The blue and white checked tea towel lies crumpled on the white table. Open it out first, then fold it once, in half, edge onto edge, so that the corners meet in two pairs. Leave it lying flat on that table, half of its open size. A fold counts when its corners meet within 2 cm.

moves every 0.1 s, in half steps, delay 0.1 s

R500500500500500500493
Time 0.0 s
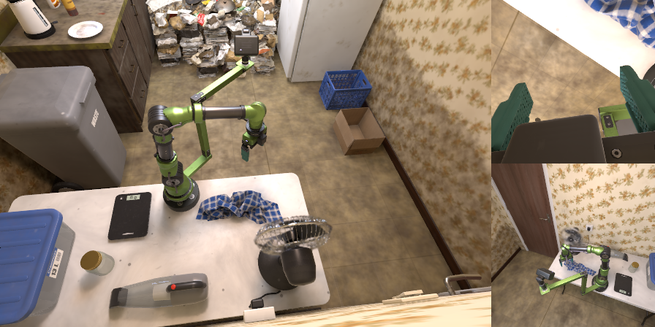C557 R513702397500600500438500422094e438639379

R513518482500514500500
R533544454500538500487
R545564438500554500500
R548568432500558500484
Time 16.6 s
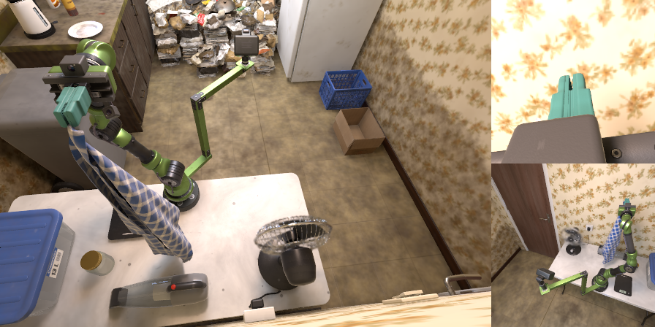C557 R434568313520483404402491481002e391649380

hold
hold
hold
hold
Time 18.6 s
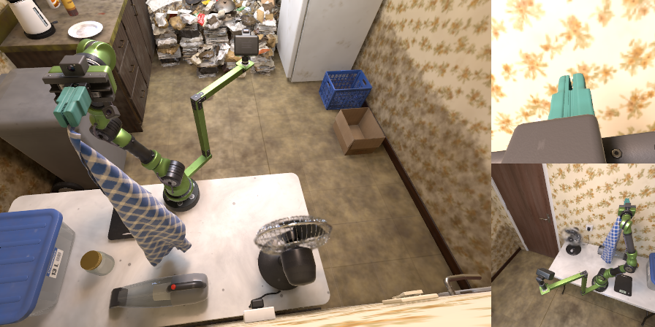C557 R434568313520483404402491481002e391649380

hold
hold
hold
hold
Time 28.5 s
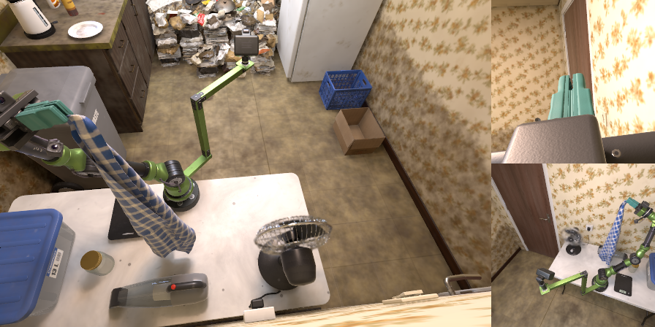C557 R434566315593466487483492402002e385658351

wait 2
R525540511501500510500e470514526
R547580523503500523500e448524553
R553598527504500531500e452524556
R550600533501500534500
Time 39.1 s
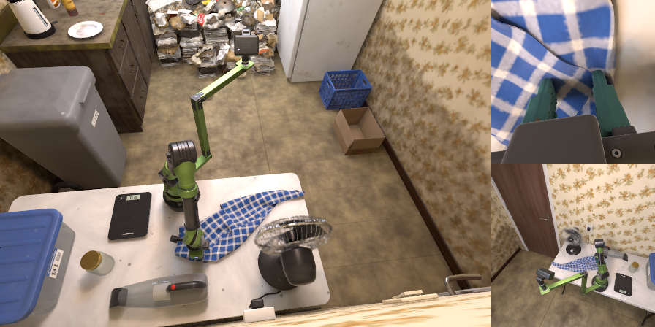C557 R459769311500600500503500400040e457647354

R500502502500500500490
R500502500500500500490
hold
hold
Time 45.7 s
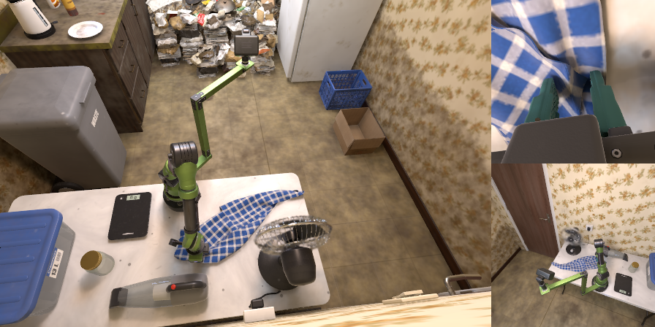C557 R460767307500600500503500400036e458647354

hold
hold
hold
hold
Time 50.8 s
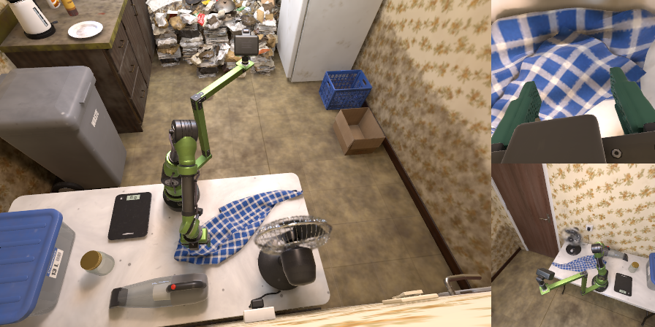C557 R459753314500600500401500485065e456643371

R499510490500442500495
R499510490500442500500
R499510490500442500494
R499510492500442500500
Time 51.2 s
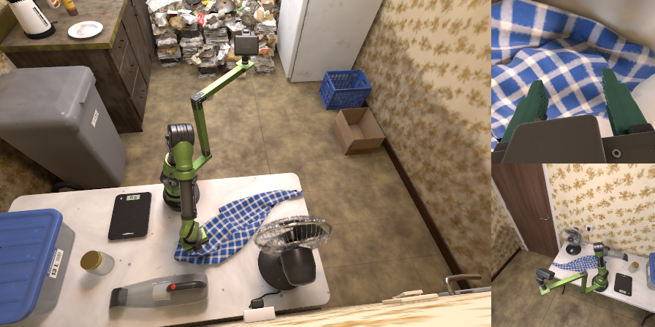C557 R459755312500600500416500446053e454643366

R499510492500442500494
R499510492500442500500
R499510492500442500495
R499510492500442500500e504504486
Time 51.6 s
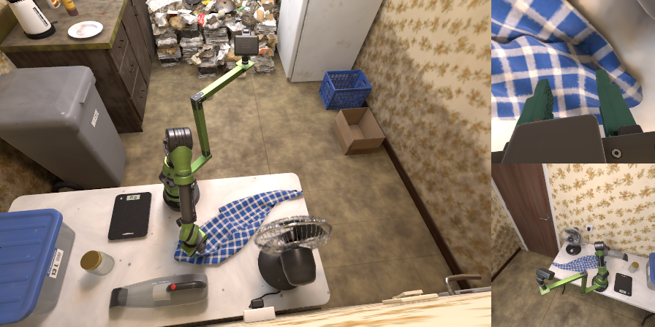C557 R459758310500600500447500415042e453643362

R499510490500442500494
R499510490500442500500
R499508492498448500500
R501504496500468500500
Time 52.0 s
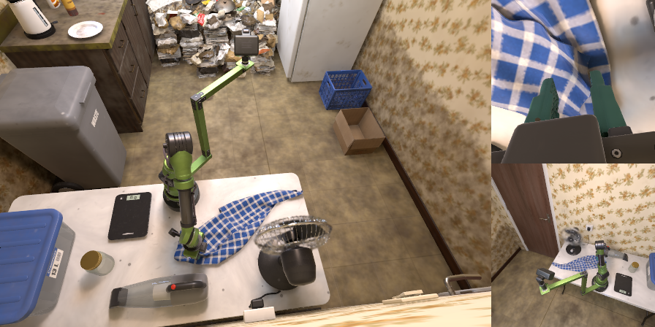C557 R458759309500600500482500402036e454644360

R500502500500488500500
hold
R500500500
R500502498
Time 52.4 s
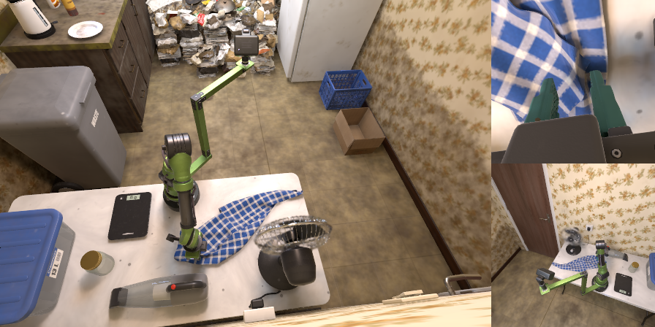C557 R458760308500600500496500400036e453644359

R496512497
R490522497500500500496
R489526494
R491524495
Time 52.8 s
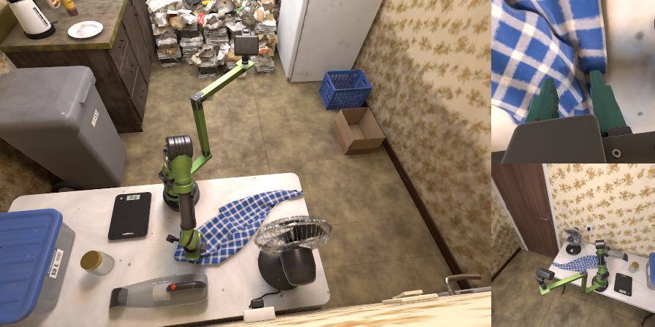C557 R457763308500600500496500400036e455646356

R494516497
hold
hold
R500500500500500500468
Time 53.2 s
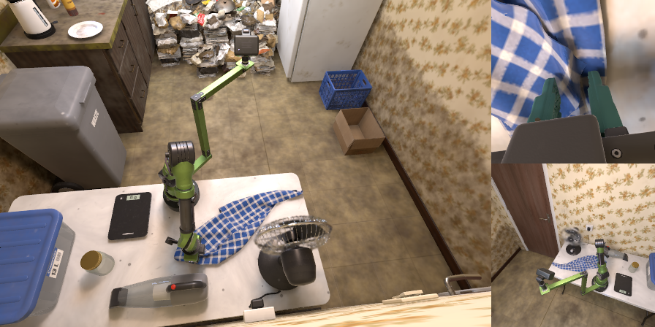C557 R456766307500600500496500400032e456646354

hold
hold
hold
R502496502
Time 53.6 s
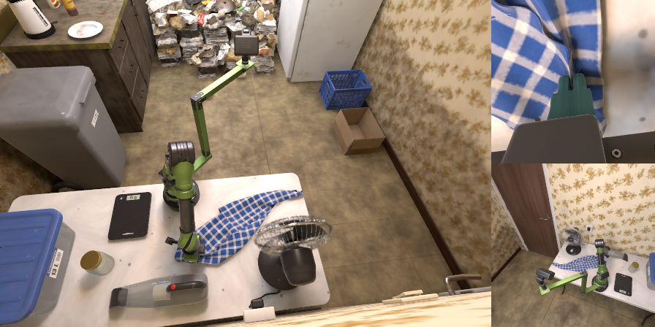C557 R456766307500600500496500400003e456646354

R501482510
R499468520
R499460524
R499462524
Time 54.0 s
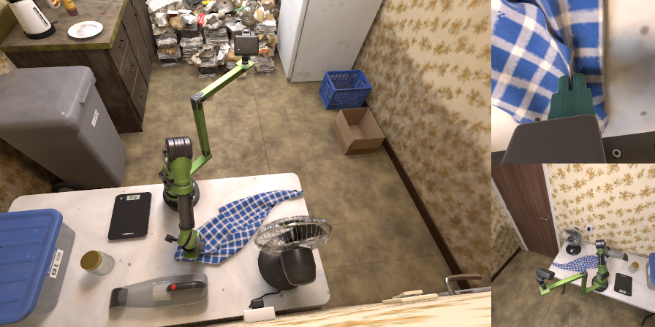C557 R456762309500600500496500400003e453644358

R500476514
hold
hold
hold
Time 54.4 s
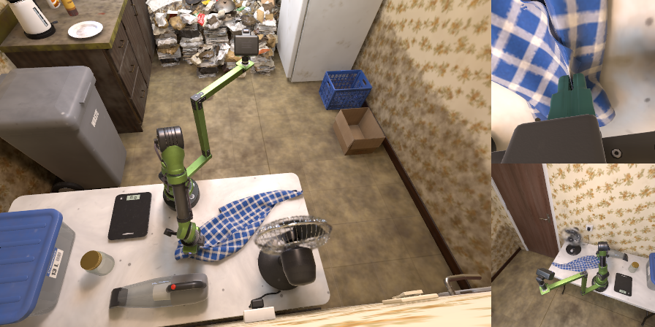C557 R456757312500600500496500400003e448641363

hold
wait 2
R504478513502502500500
R509458525506502503500
R510452532507502505500
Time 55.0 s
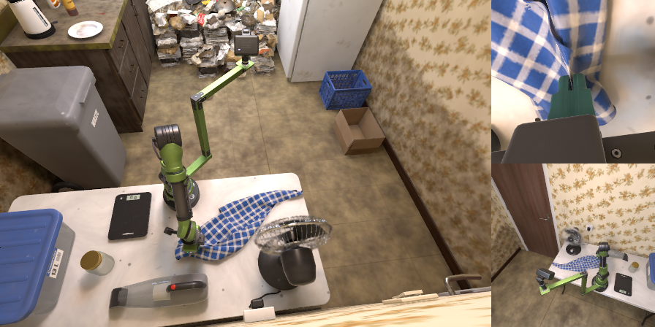C557 R457754314500600501495501400003e446641364

R510452532507504505500
R510452532508504503500
R512450532508504503500
R510450532505504505500
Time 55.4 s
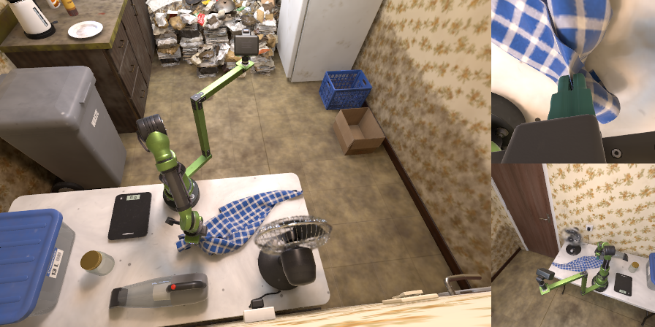C557 R459742321496600506493506400003e430638372

R508454529505504505500
R506472517
hold
hold
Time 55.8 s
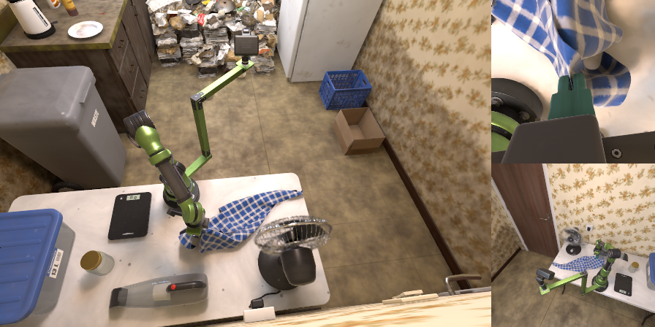C557 R460736325494599508491508401003e424639374

hold
hold
R500500502
hold
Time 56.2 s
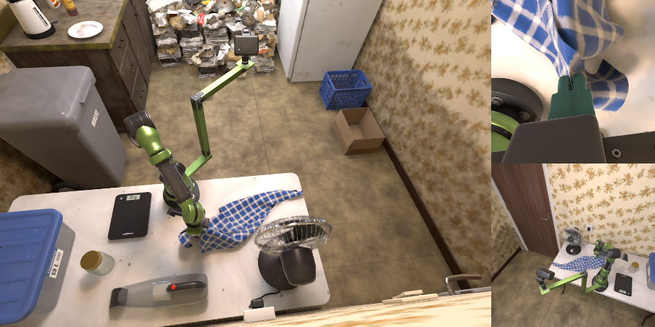C557 R460736325494599509491508401003e424639374

hold
hold
hold
hold
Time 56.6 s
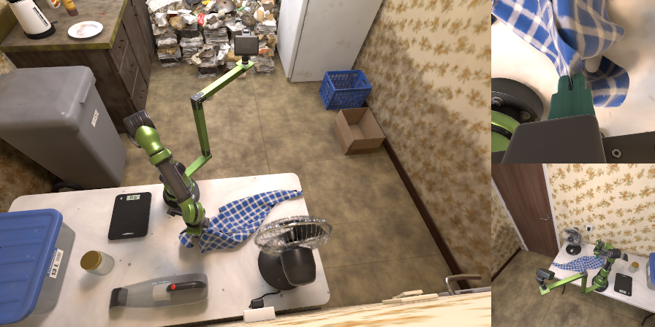C557 R460736325494599509491508401003e424639374

hold
hold
R496526483496496497500
R492552467493492495500
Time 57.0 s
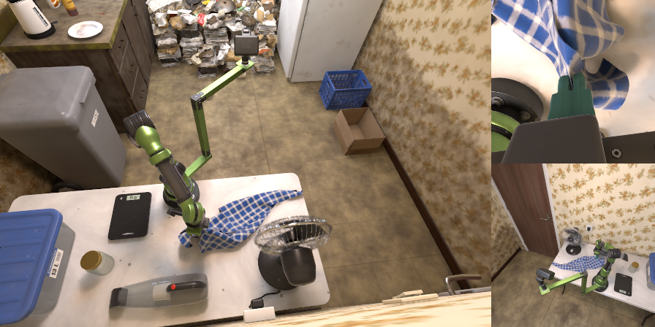C557 R460738324495600508492507401003e426638373

R490564458491490493500
R490562458491490493500
R491560462491490495500
R492556467492488497500e577516468
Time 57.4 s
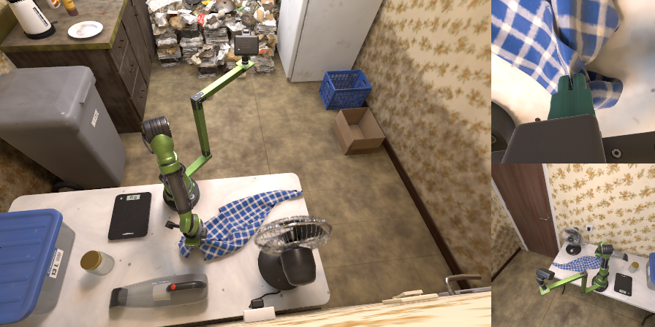C557 R458750317499600503498503400003e437639369

R494554471496486497500
R496550473498486500500
R498550473498486500500
R499548476498486500527
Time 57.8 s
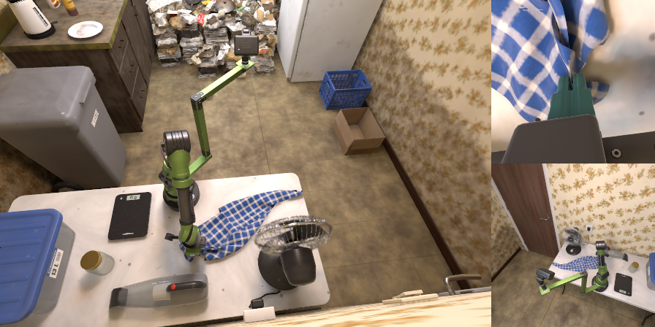C557 R457763310500600500509500400003e455645358

R498530486500490500500
hold
hold
hold
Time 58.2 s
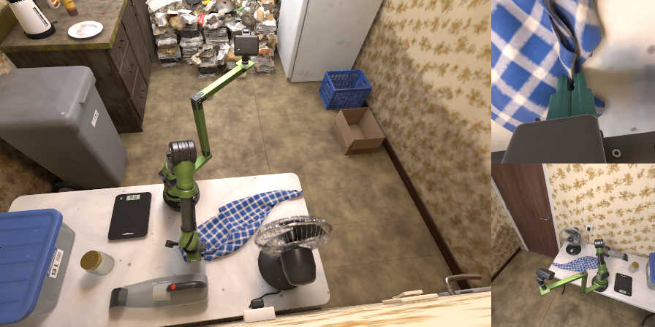C557 R457766308500600500514500401019e457647354

hold
R502496502
R507470507
R514446512500506500503
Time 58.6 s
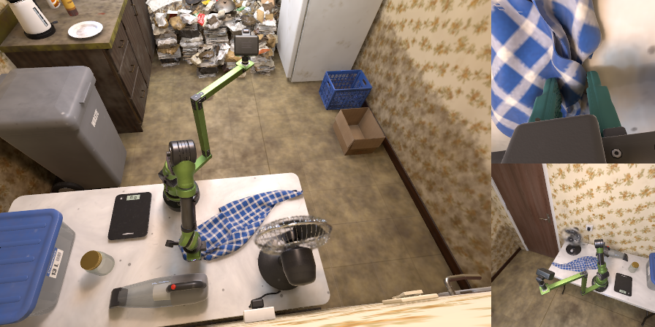C557 R457764309500600500514500401030e456645357

R516454512500522500500
R516476512500538500506
R516490512500546500500
R518494513500548500509e512500518
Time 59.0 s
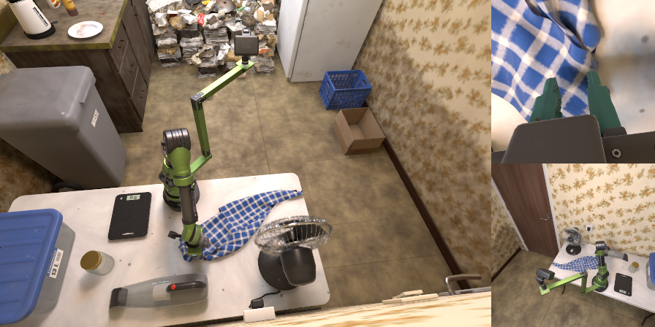C557 R461757311500600500490500401036e452643363

R522496515500548500500
R524498517500548500503
R522498517500548498500
R520496515500544498500
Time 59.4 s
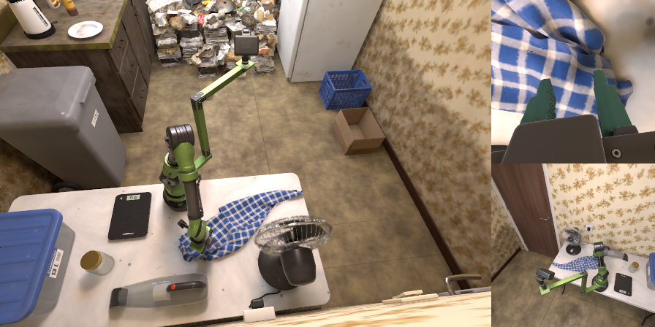C557 R465757314500600500460500408042e454643366

R513496508502528500500
R506498503
hold
hold
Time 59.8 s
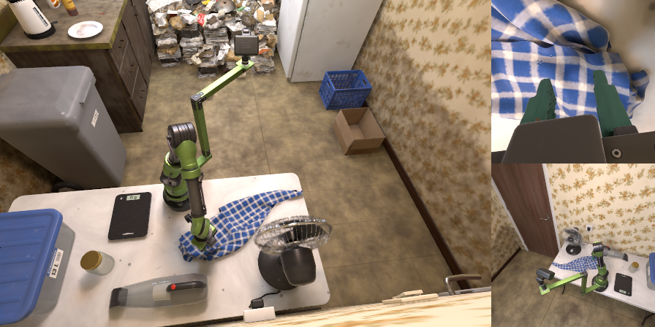C557 R467756316500600500445500417042e455643368

R501498496501524504500
R503496494503548510500
R503494492504558515500e555522510
R503494492504560515500e559526508
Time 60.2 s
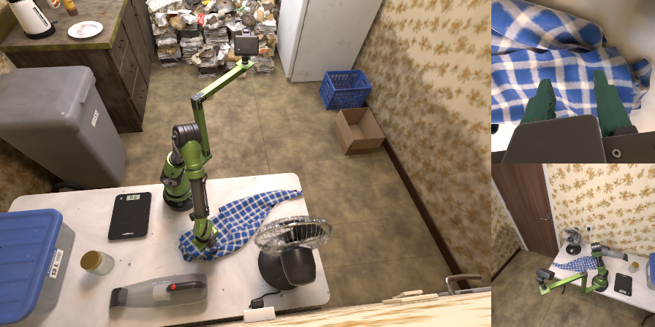C557 R468756315495600502428498431042e459644369

R503496492504560515500e556528504
R503496492504558513500e553530497
R505498491504558513500e551532493
R505500491504558515496
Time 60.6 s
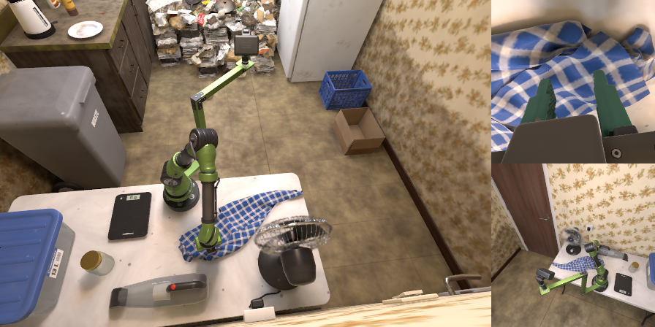C557 R468755313487599510406491468042e471650370

R504502488503556523500
R502502488500554528493
R502504488498552530500
R502506486498552530497
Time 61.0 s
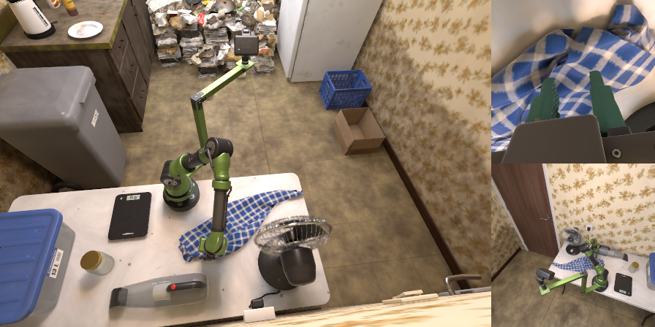C557 R469755311476595518404474509035e483659368

R502506486500552530500
R504508486500552530496e542564471
R504508486498552530500e537564469
R504508486498550528500e527556467
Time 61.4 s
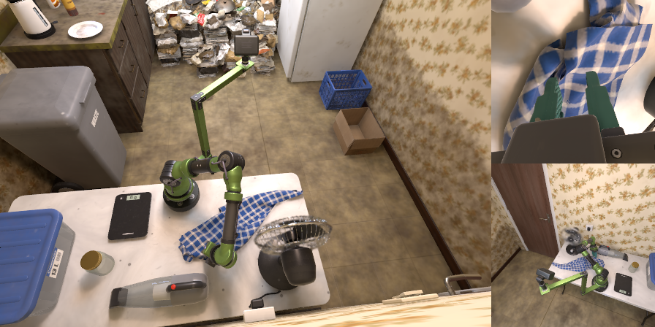C557 R470756308463588529423454543028e493672363

R503504492500532516500
hold
hold
hold
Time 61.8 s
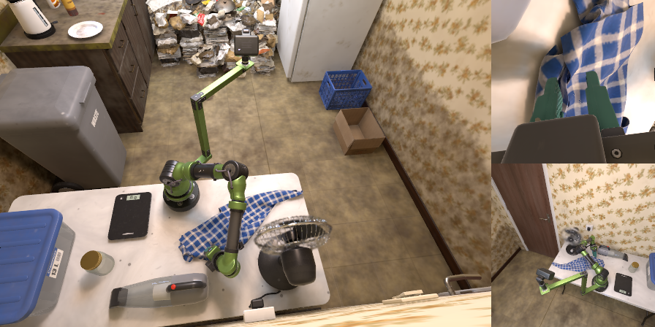C557 R470757307461585536438447557028e496679358

R519502525491498491500
R538504548481496479503
R547506557477494475500
R543504552479494477500
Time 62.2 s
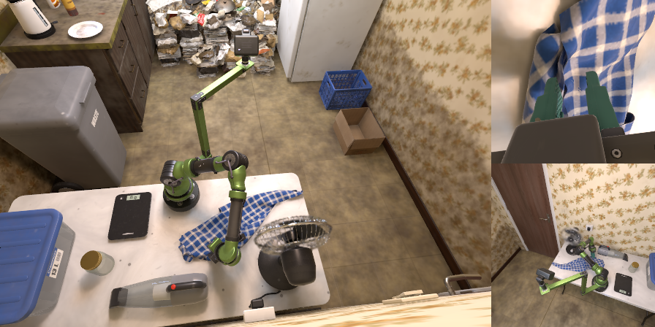C557 R477758315471592525430461560028e495674372

R528502534488498486500e494488558
hold
hold
R500500500
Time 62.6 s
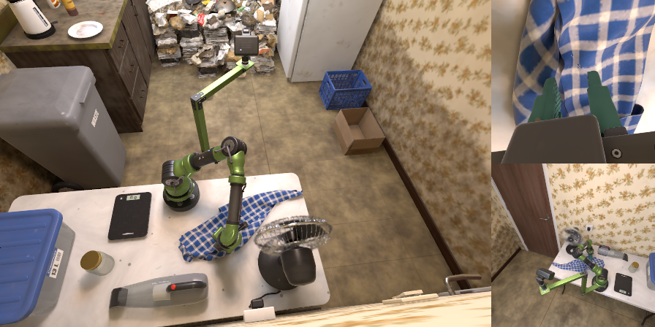C557 R480758319476595520428469562031e495672379

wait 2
R492508499488498486497
R484516500477496473500
R480518501474494468500
R482516500474494470500
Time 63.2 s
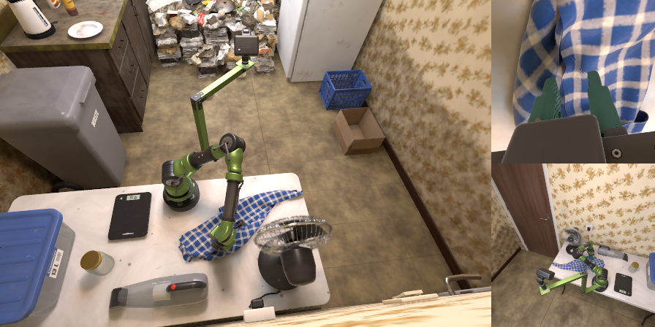C557 R478760319486598512424481563031e493670382

R488510498482498481500
R496502499495500493500
R500500500
hold
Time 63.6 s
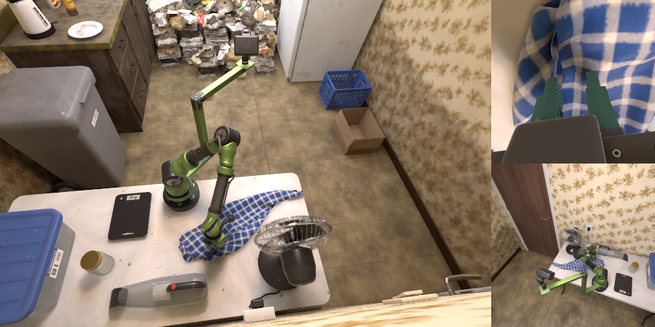C557 R476762319500600500421500562028e488665385

hold
hold
R502514498500500500495
R506526499
R506528499
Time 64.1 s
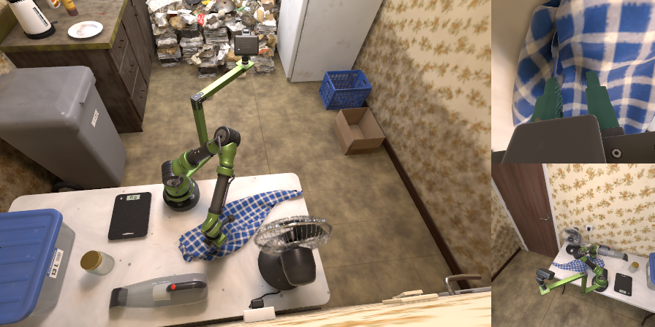C557 R476764319500600500421500562028e490667384

R502520500e513516496
R500510500500500500504
hold
hold
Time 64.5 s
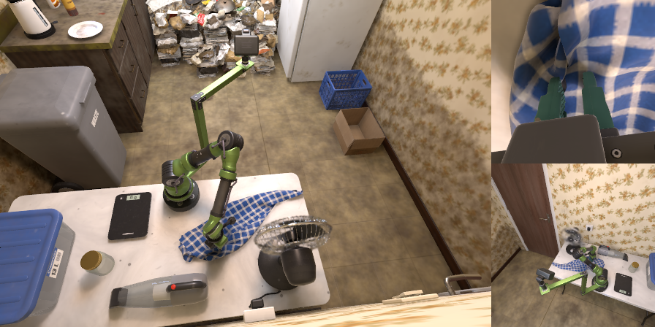C557 R477768319500600500421500562022e492669383

R500500500500500500490
R500500500500500500490
R500500500500500500494
R500500500500500500494
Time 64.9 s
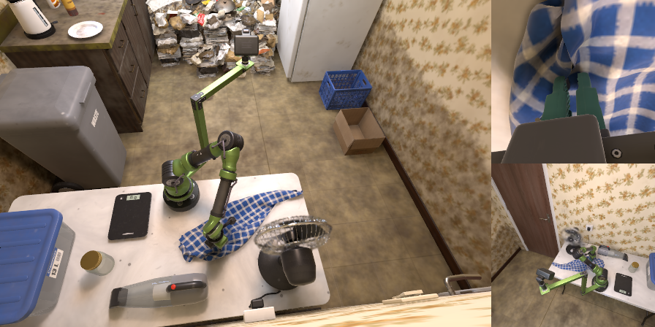C557 R477768319500600501421500562012e492669383

R500500500500500500494
hold
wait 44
R500498500
R497482506
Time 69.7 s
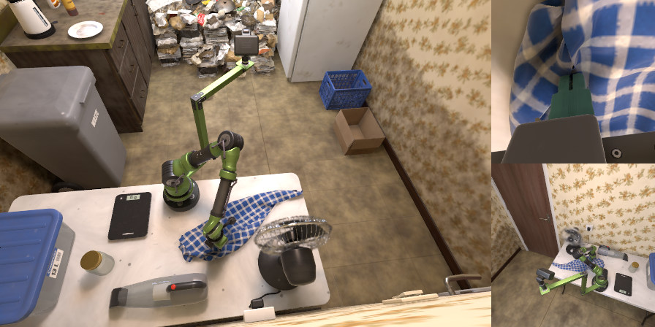C557 R477768319500600501421500562002e492669383

R496462514
R496454518
R496458516500500500495
R495474509
